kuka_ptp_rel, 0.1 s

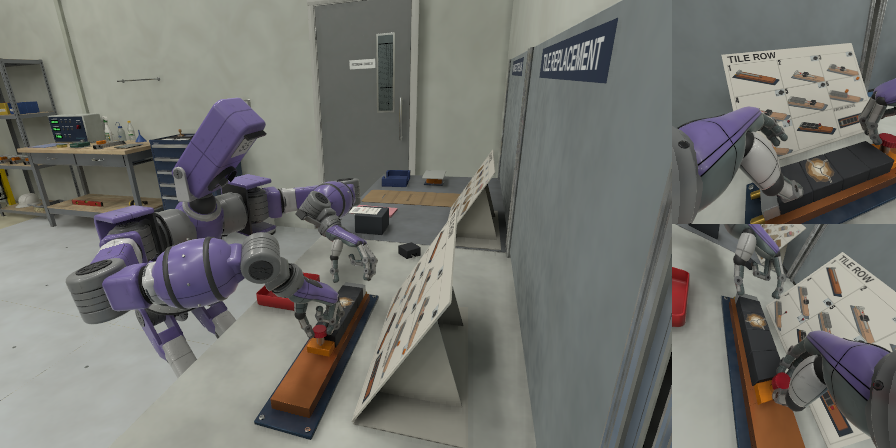R joints 132 35 -85 82 108 -64 -23, 598 -59 83, 1 0 -100, 37 93 0, 21, tips 15 30 124, 24 66 125, 6 66 125, -10 43 56. L joints 124 62 -80 136 44 -75 106, 532 134 102, 35 -40 -85, -92 -34 -21, 68, tips 15 -5 124, 24 -88 126, 6 -88 125, -10 -40 66. Torso joints 290. Base. Camera 1081 -535 561, -62 70 -35, 76 65 -5

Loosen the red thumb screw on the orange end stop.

R: PTP_REL {A1 -0.97, A2 -3.52, A3 1.97, A4 -7.14, A5 2.93, A6 -6.77, A7 -11.51}
R: GRIP(6.2)
R: SET_thumb({thumb_x -0.6, thumb_y -6.8, thumb_z 3.2})
R: SET_index({index_x 0.3, index_y 3.3, index_z 1.2})
R: SET_middle({middle_x 0.0, middle_y 3.0, middle_z 1.1})
L: PTP_REL {A1 0.01, A2 -0.06, A3 -0.01, A4 -0.03, A5 0.00, A6 -0.04, A7 0.01}
L: GRIP(68.3)
